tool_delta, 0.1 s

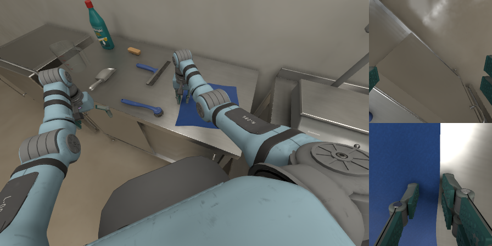R -7 551 493, 0 100 0, -99 0 15, 30. L -396 525 345, 0 100 0, -93 0 -37, 120. Camera 571, 0 84 54, 100 0 0

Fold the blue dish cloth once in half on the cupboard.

R500499502500500500470 L499499500
